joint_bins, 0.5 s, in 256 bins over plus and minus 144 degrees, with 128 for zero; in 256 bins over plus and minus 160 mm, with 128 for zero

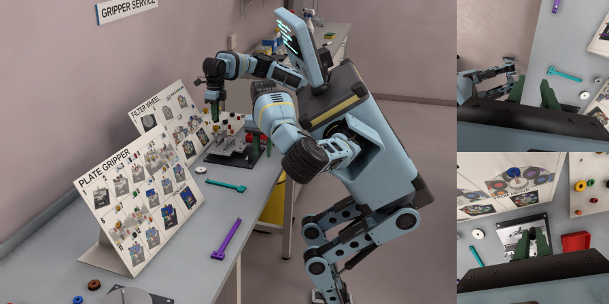R joints 144 24 -90 84 106 -99 75, 556 -110 142, 1 0 -100, -24 -97 0, 14. L joints 157 64 -85 130 -57 106 -33, 350 270 172, -1 1 -100, 97 -24 -1, 32. Torso joints 275. Base. Camera 321 1596 828, 10 -89 -44, -99 -10 -1

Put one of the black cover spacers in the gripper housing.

126 123 128 127 127 129 132 1 128 128 128 128 128 128 128 75 128 128 128 128
